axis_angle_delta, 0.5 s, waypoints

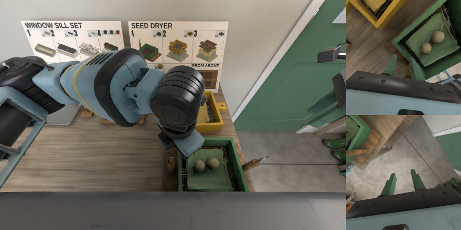R 392 -375 187, 0 0 -100, 86 -52 0, 40. L 337 -14 105, 0 -3 -100, -79 -61 2, 34. Base. Head 0 54. Camera 205 1 448, 59 0 -81, 0 -100 0

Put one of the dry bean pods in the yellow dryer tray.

right position: 0.0 0.0 0.0
left position: 8.9 17.4 0.4; rotation: -0.16 0.02 -0.99 19.6; gripper: 2.5
base: 0.0 0.0 0.0
